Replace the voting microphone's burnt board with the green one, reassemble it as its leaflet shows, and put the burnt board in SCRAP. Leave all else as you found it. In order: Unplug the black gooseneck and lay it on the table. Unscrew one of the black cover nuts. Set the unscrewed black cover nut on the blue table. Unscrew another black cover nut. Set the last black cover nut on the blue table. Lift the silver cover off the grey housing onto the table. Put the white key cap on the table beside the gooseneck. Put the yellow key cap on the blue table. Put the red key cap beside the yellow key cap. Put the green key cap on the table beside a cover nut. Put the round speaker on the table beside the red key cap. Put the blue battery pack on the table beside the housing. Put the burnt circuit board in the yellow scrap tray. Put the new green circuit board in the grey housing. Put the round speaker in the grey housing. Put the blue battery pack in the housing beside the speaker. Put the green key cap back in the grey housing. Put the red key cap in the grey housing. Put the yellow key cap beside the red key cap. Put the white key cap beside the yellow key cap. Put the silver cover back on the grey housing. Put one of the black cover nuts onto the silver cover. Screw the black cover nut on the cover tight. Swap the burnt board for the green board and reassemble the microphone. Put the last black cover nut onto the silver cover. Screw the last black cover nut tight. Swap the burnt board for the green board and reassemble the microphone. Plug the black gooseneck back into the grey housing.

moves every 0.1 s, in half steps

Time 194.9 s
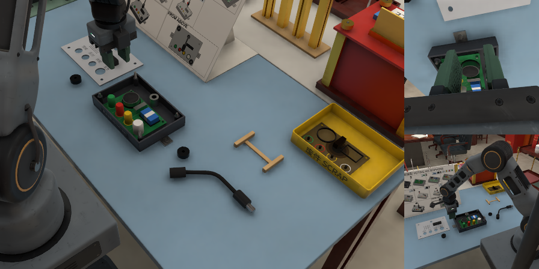C549 R458677461501600499576500565032e444571402

R466508590
R468516584
R472528575
R480538552
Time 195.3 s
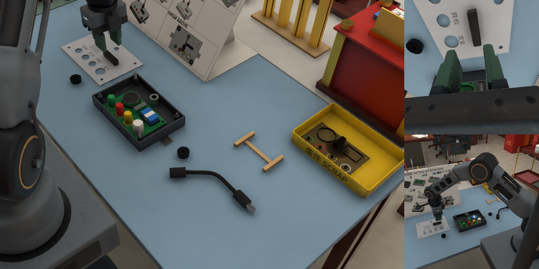C549 R450681482500600499576500565032e441583413

R491542524
R500532506
R503514499
hold
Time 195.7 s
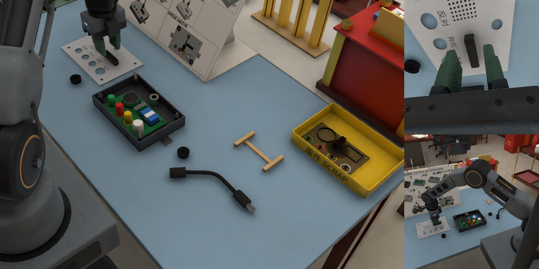C549 R449687486500600500576500565032e441589417

hold
hold
R500514500
R500528500
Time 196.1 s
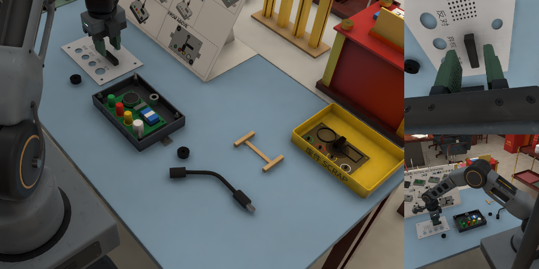C549 R449688485500600500576500565032e441589417

R500534500
R500530500
R501518498
hold
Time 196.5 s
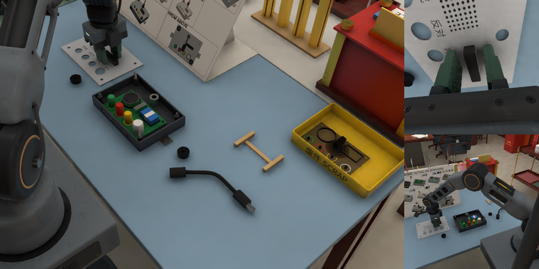C549 R449694485500600500576500565032e441593419

hold
R500500500500498500468
hold
hold
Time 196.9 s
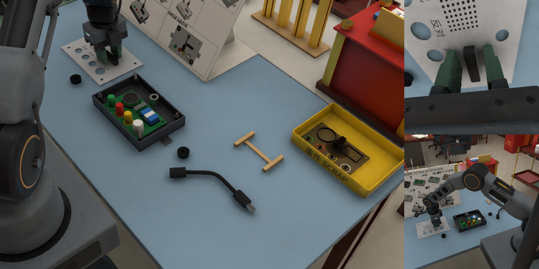C549 R449694485500600500575500566028e441593419

hold
hold
hold
R500496500
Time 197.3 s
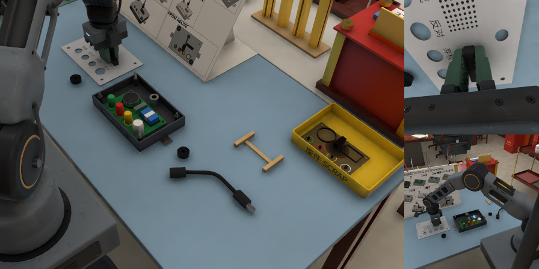C549 R449694485500600500575500566013e441593419

R500482500
R500466500
R500446500
R501434496
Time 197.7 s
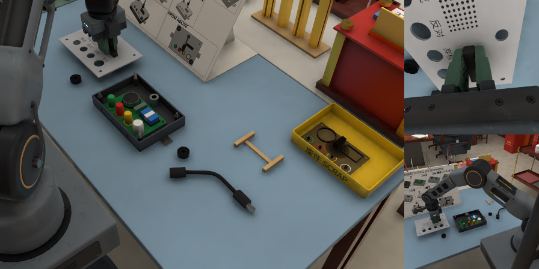C549 R449685485500600500575500566013e441589417

R512436479
R525448458
R534464440
R541478426
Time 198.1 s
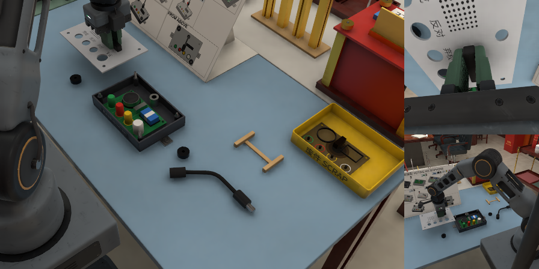C549 R454676475500600500575500566013e443578409

R546488419
R549494416
R548496413
R548498413
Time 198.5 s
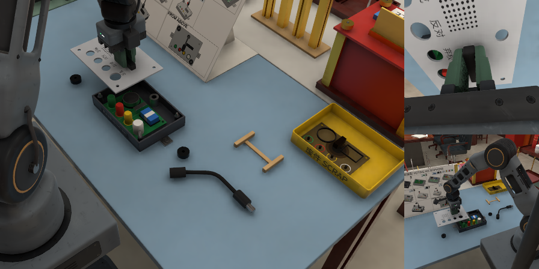C549 R465674456500600500575500566013e447568398

R547500415
R546504417
R545508421
R540514429
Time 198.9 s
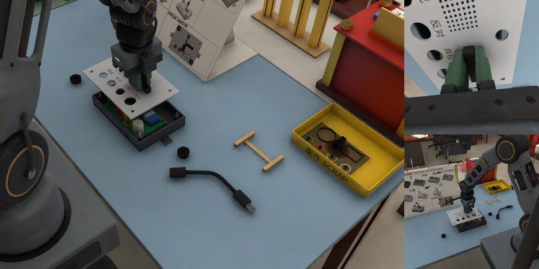C549 R474675440500600500575500566013e451563389

R527520451
R517522472
R509514488
hold
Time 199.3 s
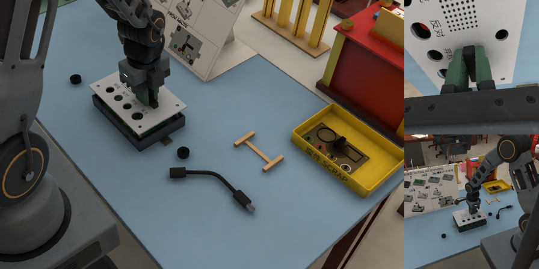C549 R478679433500600500575500566013e454563387

hold
hold
R498510499500502500500
R498520499
R498524499
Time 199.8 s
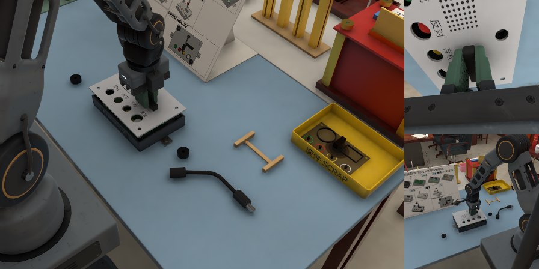C549 R478681432500600500576500565013e454564389

R500522500
R500520500
R500516500
R500510500
